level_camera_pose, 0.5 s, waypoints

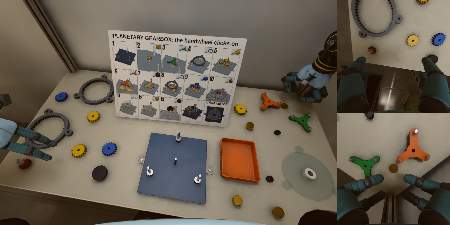R 476 477 402, 0 100 0, -59 0 81, 33, tips 19 -25 109, 19 25 109, -19 24 109, -19 -25 109. L -376 406 158, 0 100 0, 100 0 2, 112, tips 19 66 131, 19 -66 131, -19 -66 131, -19 66 131. Base. Head -1 56. Camera 540, 0 83 56, 100 0 0
R619619351500600500441500581033t500500500i500500500m500500500r500500500 L406601290500600500600500502112t500500500i500500500m500500500r500500500 B500500500 E500500

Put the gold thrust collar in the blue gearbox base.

R621637352500600500441500581033r500501500
